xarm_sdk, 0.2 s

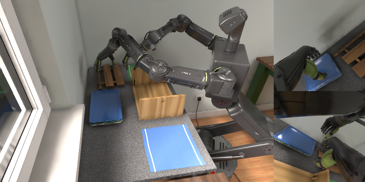R 546 153 211, 15 13 -98, 89 41 19, 31, tips 15 24 124, 21 70 125, 4 70 125, -12 71 122, -27 73 110. L 683 202 213, -7 -4 -100, -90 -42 8, 70, tips 15 -4 125, 21 -89 125, 4 -89 125, -12 -90 122, -27 -88 109. Base. Camera 173 1079 763, 28 -76 -59, -94 -34 -1
right.set_servo_cartesian([545.9, 153.3, 210.8, 168.9, -3.4, 115.0])
right.set_gripper_position(277)
right.move_thumb(15.1, 23.9, 123.8)
right.move_index(20.9, 69.9, 125.2)
right.move_middle(4.1, 70.3, 125.1)
right.move_ring(-12.4, 70.8, 121.8)
right.move_little(-27.3, 73.2, 109.6)
left.set_servo_cartesian([682.7, 201.5, 212.9, 175.5, -0.3, -65.1])
left.set_gripper_position(620)
left.move_thumb(15.1, -4.5, 124.5)
left.move_index(21.0, -89.5, 125.3)
left.move_middle(4.1, -89.5, 125.4)
left.move_ring(-12.5, -90.5, 121.6)
left.move_little(-26.9, -88.2, 109.4)
base.move(0.0, 0.0, 0.0)

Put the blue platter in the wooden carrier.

right.set_servo_cartesian([545.8, 151.0, 211.1, 168.9, -3.4, 115.1])
right.set_gripper_position(281)
right.move_thumb(15.2, 23.6, 123.9)
right.move_index(20.9, 70.2, 125.2)
right.move_middle(4.1, 70.5, 125.2)
right.move_ring(-12.5, 70.7, 121.8)
right.move_little(-27.2, 73.0, 109.6)
left.set_servo_cartesian([682.7, 199.3, 213.6, 175.5, -0.2, -65.1])
left.move_thumb(15.2, -4.1, 124.5)
left.move_index(21.0, -89.6, 125.3)
left.move_middle(4.1, -89.3, 125.3)
left.move_ring(-12.5, -90.3, 121.6)
left.move_little(-27.5, -92.0, 108.1)
base.move(1.6, 10.5, 0.6)
